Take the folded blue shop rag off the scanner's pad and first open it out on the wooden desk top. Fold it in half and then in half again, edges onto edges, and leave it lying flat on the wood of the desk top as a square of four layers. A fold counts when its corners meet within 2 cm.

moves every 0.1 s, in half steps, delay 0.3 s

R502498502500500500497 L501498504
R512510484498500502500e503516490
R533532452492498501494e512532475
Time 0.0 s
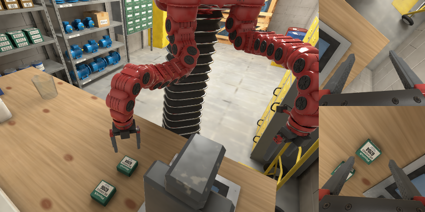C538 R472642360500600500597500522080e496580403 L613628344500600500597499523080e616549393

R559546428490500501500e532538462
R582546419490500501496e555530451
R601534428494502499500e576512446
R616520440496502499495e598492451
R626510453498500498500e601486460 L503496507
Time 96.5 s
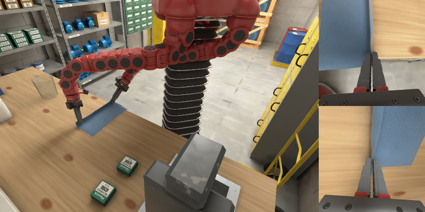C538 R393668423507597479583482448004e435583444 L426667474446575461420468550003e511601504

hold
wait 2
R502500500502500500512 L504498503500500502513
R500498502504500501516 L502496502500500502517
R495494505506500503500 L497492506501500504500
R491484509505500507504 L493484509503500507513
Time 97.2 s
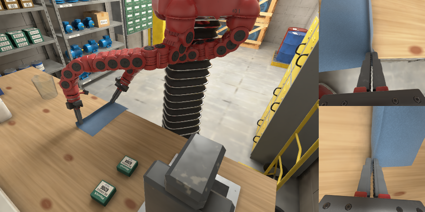C538 R393669423507597478583482448004e434583445 L426668474446575462420468550003e510601504

R484482514506500511500 L486482512506500511500
R482482516508500515500 L482482514508500515500
R477492517510500518500 L480490513509500520500
R478504515512500518500 L480498513511500520500
R480512515512500518500 L482502512511500520500
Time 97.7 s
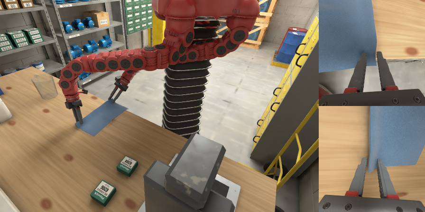C538 R392668424504598481584486447022e435583444 L424666475443574463421464549022e511601504

R480514515510500516500 L480500511510500518500
R482506514 L484494514
R486496514 L486486512
R490492511 L490484511
R497492508 L495486505502502502500e492482497
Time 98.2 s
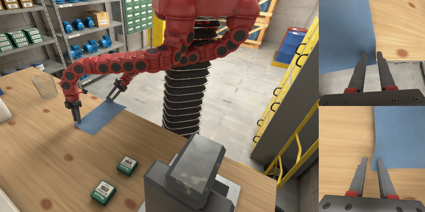C538 R387669427493599488585499447022e439585441 L419666477435568468426451546022e512605503

hold
hold
L508496503500500500500
hold
hold
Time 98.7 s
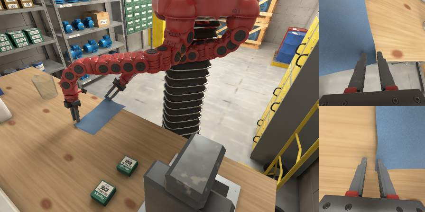C538 R385668428493599489585500447022e438585441 L417664479433568469427450546022e511602503

hold
hold
R502494502 L504494503
R502484502e494486501 L504484503e499486496
R502468502e494470501 L504468501e499470496
R502448502e496452499 L506448501e500452500
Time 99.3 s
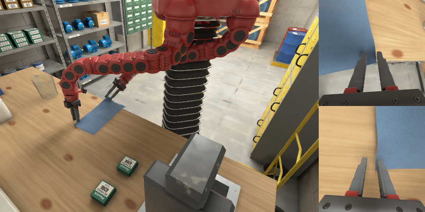C538 R385668428492599489585500447022e438585441 L418664479434568469427450546022e511602504

R504432503e498440500 L506432499e501438504
R504430503e498440500 L506430501e501438504
R504434503e498442500 L506434503e499440504
R504442503e496450501 L506442501e500448500
R502446500e496452501 L506444503e500450498
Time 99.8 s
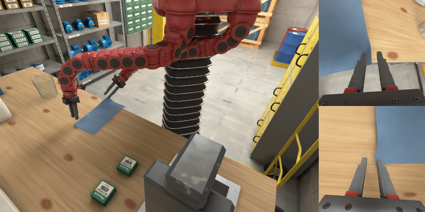C538 R385661428492599489585501447022e438579441 L417657479433568469427450546022e511597504

R502442502e496448501 L506442501e501446496
R502438502e496442501 L506436501e501440496
R504440503e496442501 L506438501e499438494
R504452503e494450501 L506450503e497444490
R504470503 Le497464492
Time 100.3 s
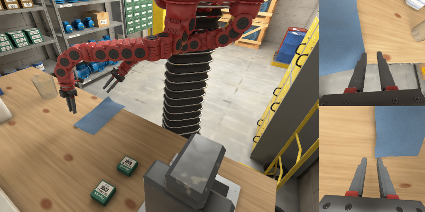C538 R385650428493599489585500447022e438568441 L417647479434568469427450546022e511586504

hold
hold
R502494500
hold
hold
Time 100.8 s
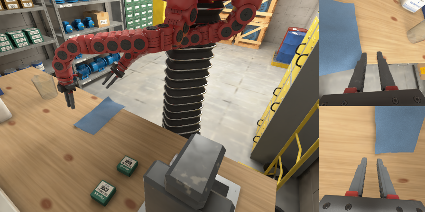C538 R385644428492599489585500447022e438560441 L418640479434568469427450546022e511577504

hold
R510502528495508493500 L512506500504494503504e509526495
R517508553490514486500 L522518499508486503507e519546493
R525514580483522479500 L533528499513480506500e531568494
R529516593477524475497 L538532501519476509508e537570495
R532514602476528472500 L547536499520474513500e544578500
